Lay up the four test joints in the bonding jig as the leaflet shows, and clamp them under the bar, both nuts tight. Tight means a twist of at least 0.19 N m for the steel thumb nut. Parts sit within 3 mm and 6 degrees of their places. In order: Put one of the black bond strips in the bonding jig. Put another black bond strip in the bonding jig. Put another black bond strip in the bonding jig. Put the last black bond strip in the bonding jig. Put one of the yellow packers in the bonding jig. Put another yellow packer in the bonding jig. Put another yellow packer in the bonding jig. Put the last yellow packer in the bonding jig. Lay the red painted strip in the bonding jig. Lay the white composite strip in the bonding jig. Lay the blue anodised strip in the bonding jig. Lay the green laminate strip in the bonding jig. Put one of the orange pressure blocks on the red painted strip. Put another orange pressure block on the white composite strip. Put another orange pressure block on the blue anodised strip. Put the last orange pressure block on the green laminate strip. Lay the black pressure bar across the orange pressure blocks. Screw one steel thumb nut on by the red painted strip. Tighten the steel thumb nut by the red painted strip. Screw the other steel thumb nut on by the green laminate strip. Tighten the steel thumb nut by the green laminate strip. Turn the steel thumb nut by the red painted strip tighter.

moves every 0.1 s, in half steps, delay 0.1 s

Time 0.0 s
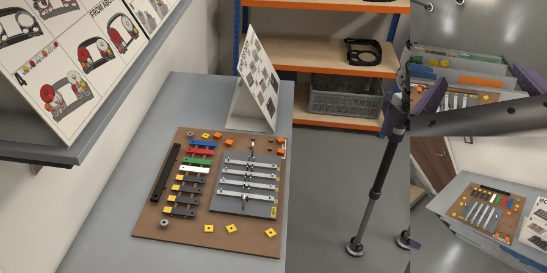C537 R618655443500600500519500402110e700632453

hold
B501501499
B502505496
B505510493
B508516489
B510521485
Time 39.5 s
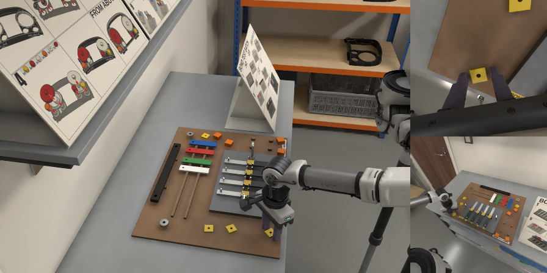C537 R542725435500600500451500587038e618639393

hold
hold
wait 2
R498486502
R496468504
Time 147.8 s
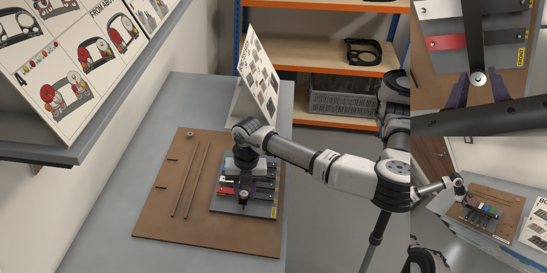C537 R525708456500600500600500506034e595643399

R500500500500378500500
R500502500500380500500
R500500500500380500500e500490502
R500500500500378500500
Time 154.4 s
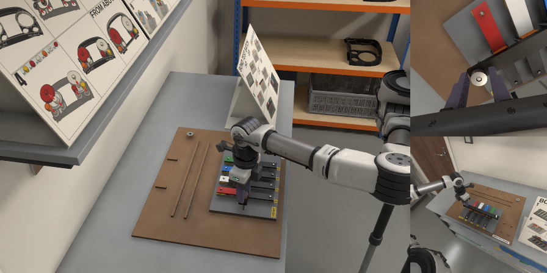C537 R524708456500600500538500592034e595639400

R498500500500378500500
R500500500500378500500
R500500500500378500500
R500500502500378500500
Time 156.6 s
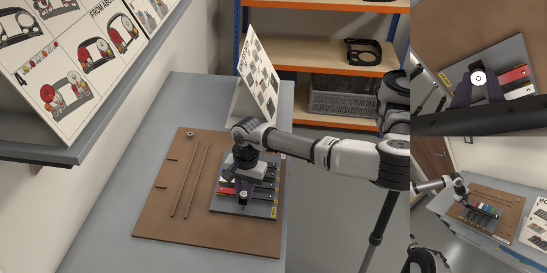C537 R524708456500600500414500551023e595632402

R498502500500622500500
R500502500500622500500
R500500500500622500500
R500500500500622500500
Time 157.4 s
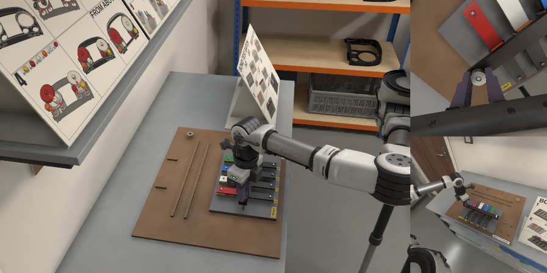C537 R524708456500600500569500572023e594640400

R500500500500622500500
R500500498500622500500
R500500498500622500500
R500500500500622500500
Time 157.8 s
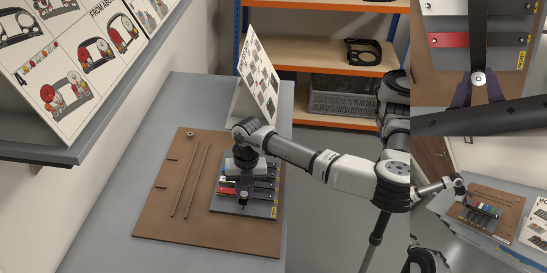C537 R524708456500600500600500491023e595644399

R500500500500622500500
R500500500500622500500
R500500500500622500500
R498500498500622500500
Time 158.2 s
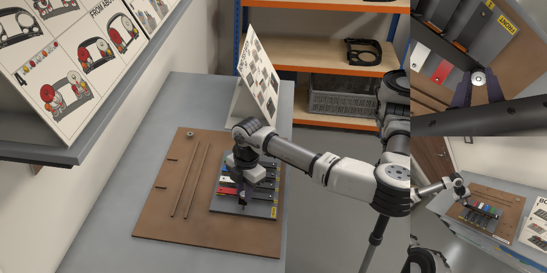C537 R524709456500600500555500417023e595646399

R498500498500622500500
R498500498500614500515
R498498498500572500511
hold
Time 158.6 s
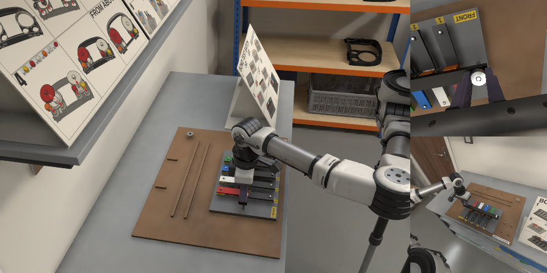C537 R524709456500600500475500403023e595648399

R498498498500504500500
hold
hold
R500500502500490500500
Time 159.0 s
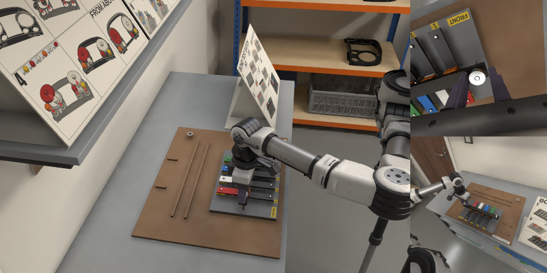C537 R524708456500600500470500405034e595648399

R502502502500450500500e500502500
R502502500500406500500
R500500500500382500500
R500498500500378500500
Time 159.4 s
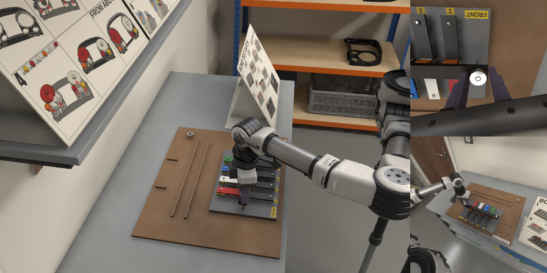C537 R524709456500600500516500401034e595648399

R500500502500378500500
R500500500500378500500
R498500500500378500500e500494500
R500500500500378500500
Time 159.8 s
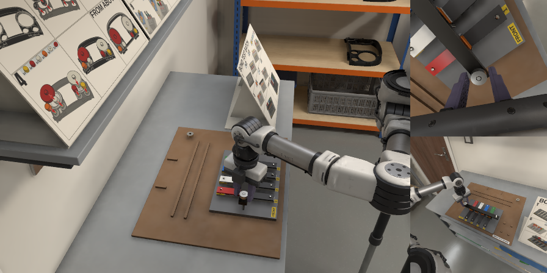C537 R524708456500600500588500452034e595645399

R500500502500378500500
R500498500500378500500
R500498500502378500500
R500500500502378500500
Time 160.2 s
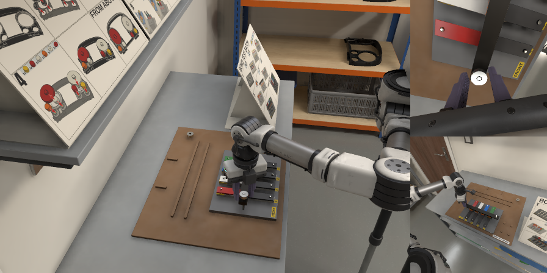C537 R524708456500600500592500539034e594643400

R500502500500378500500
R500500500500378500500
R500500500500378500500
R500500500500378500500
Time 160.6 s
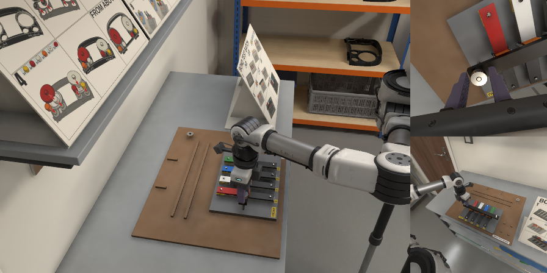C537 R524708456500600500527500596034e594639400

R500500500500380500500e500486504
R500500500500380500500
R500500500500378500500
R500498500500378500500
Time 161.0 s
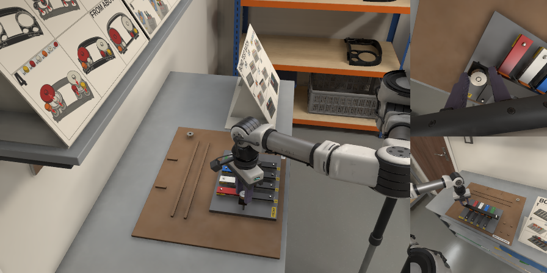C537 R524708456500600500442500581034e595636401

R500500500500378500500
R500500498500378500500
R500500500500378500500e500480506
R502500500500386500479
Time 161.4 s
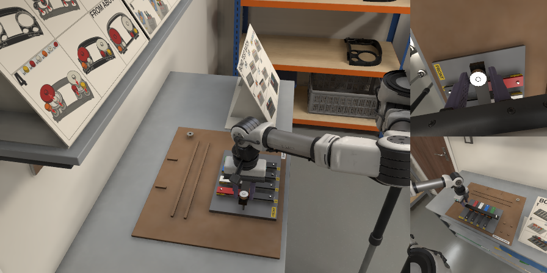C537 R524708456500600500400500505034e595630403

R502500502500428500500
hold
hold
hold
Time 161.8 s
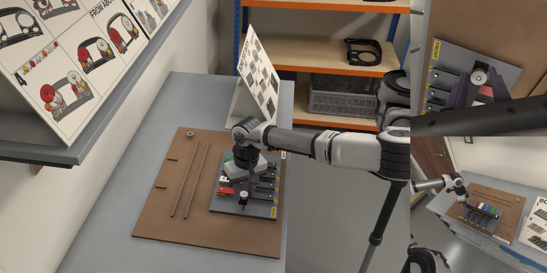C537 R524708456499600500407500463031e595627404

hold
hold
R500500500500550500500
R500500500500600498500
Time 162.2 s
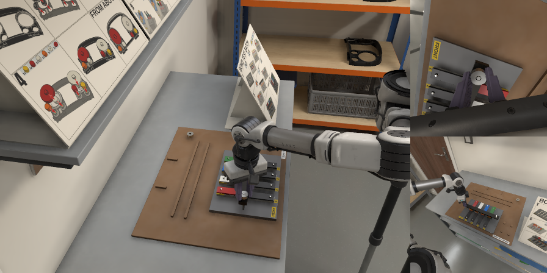C537 R524708456499600500406499466023e595627404

R500500500500620498500
R500500500500620500500
R500500500500622500500
R500500500500622500500
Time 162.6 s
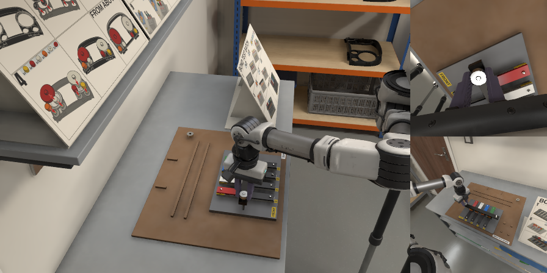C537 R524708456500600500414500551023e594632402

R500500500500622500500
R498500500500622500500e501528492
R498500498500622500500
R498500498502622500500
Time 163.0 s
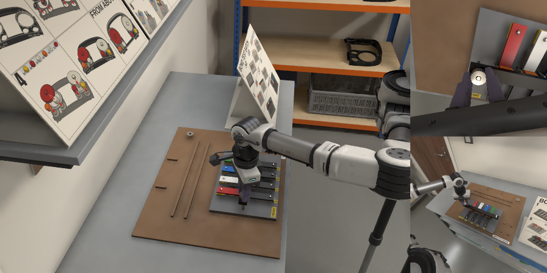C537 R524708456500600500486500599023e594637401

R500500498500622500500
R500502498500622500500
R500502500500622500500
R500502500500622500500
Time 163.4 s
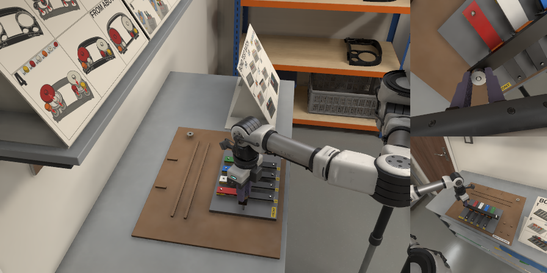C537 R524708456500600500569500572023e594641400

R500502498500622500500
R500502498500622500500
R500500498500622500500
R500500498500622500500
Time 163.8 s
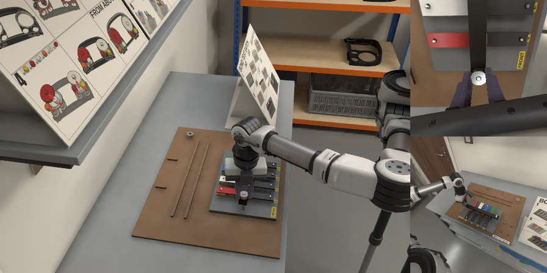C537 R524708456500600500600500491023e595644399

R498500498500622500500
R498500498500622500500
R498498498500622500500
R498498498500622500500
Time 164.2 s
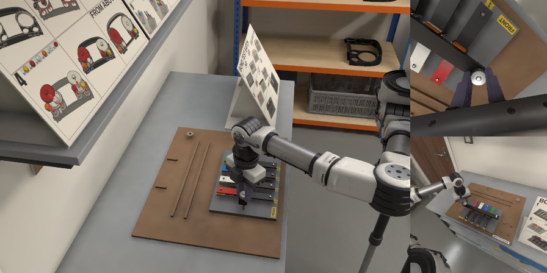C537 R524708456500600500555500416023e595646399

R498498498500622500500
R498498500500614500515
R498498500500572500511e500512498
hold
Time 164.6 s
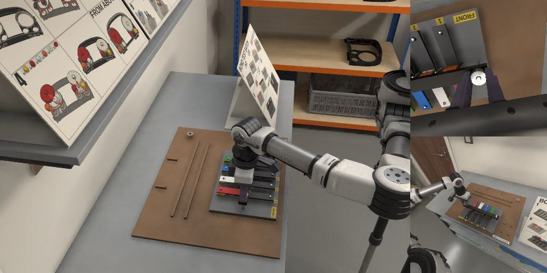C537 R524709456500600500474500403023e594648399

hold
hold
R498500500500500500500
R500500500500492500500
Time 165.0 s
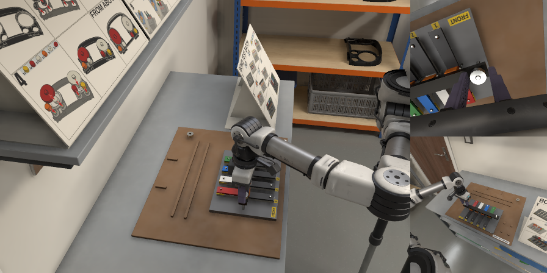C537 R524708456500600500470500405034e594649399

R502500500500454500500
R502500500500412500500
R500500500500390500500
R498500500500388500500
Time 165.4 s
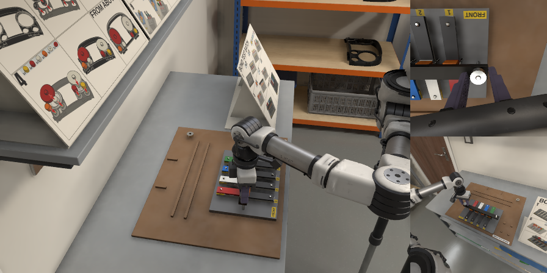C537 R524708456500600500513500401034e594648399

R500500500500388500500
R500500500500386500500
R500500500500386500500
R500500500500388500500
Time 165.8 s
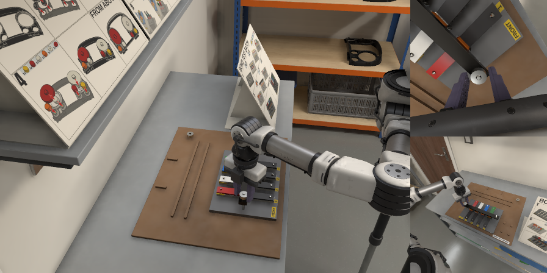C537 R524708456500600500582500443034e594646399

R500500500500388500500e502494500
R500500502500386500500
R500500502500386500500
R500498500500388500500
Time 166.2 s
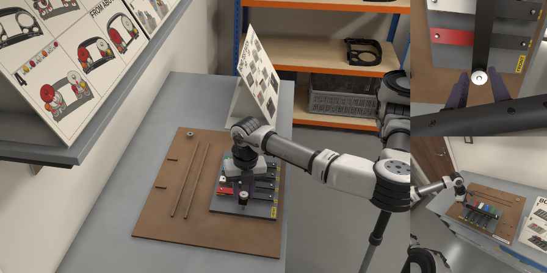C537 R524708456500600500597500523034e594644400

R500498500500388502500
R500500500500386500500
R500502500500386500500
R500500500500388500500e500490502
